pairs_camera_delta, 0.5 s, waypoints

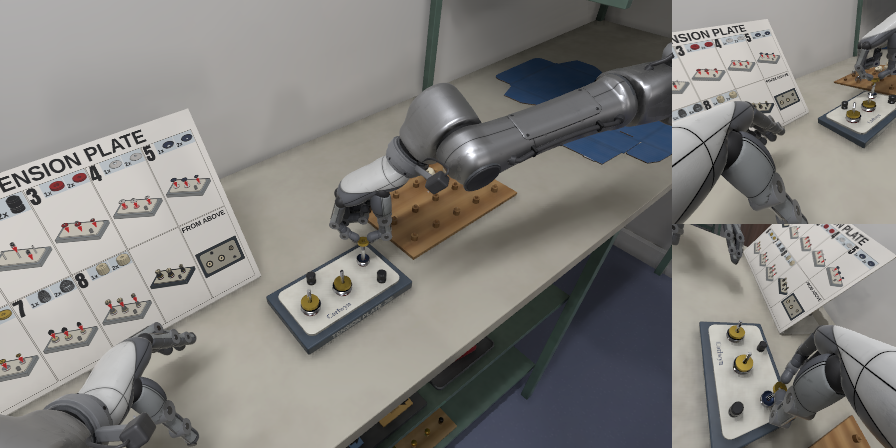R 44 25 735, 6 77 63, -99 -4 15, 3, tips 17 37 122, 19 64 124, 7 48 73, -11 44 65. L -185 200 564, 41 46 79, 32 74 -60, 104, tips 9 10 133, 25 -112 135, 6 -113 135, -11 -113 131. Base. Camera 601, -4 -73 -68

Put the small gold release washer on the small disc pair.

R: position x=+0 y=+2 z=+3 rotation rx=+0.0 ry=+0.0 rz=-0.1 grip=-3 thumb thumb_x=+0 thumb_y=+3 thumb_z=-1 index index_x=+0 index_y=-3 index_z=-1 middle middle_x=+0 middle_y=+0 middle_z=+0 ring ring_x=+0 ring_y=+0 ring_z=+0 | L: rotation rx=-0.1 ry=+0.0 rz=+0.0 | base forward=+0 left=+0 turn_left=+0.0
